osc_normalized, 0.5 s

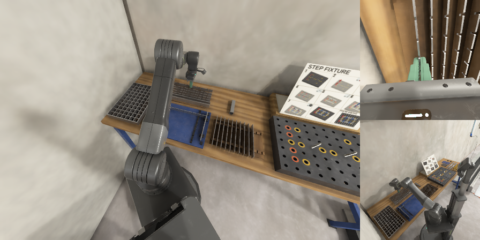R 522 -531 30, 0 0 -100, -64 76 0, 2. Base. Head -32 54. Camera -106 -41 659, 50 -30 -81, -52 -85 0

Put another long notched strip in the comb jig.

[-0.114, 0.127, 0.239, 0.000, 0.000, 0.000, 1.00, 0.000, 0.000, 0.000, 0.000, 0.000]
